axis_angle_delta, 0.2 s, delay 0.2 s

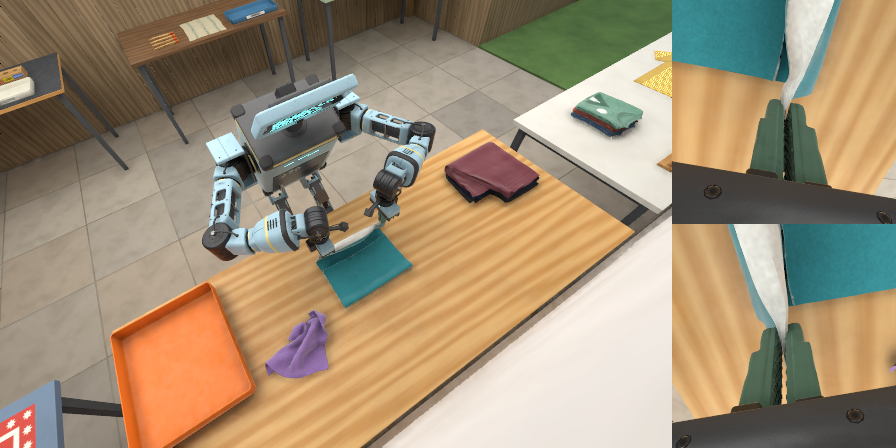R 508 -129 933, -6 0 -100, 100 0 -6, 6. L 511 126 938, -6 0 -100, -100 0 6, 3. Base. Camera 1020 -300 1874, -52 24 -82, 52 85 -8

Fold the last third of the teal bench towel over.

right position: 6.0 -0.3 -1.7; rotation: 0.01 1.00 0.02 3.1; gripper: 0.7
left position: 5.7 -0.2 -2.1; rotation: -0.01 1.00 -0.03 3.0; gripper: 0.0
base: 0.0 0.0 0.0
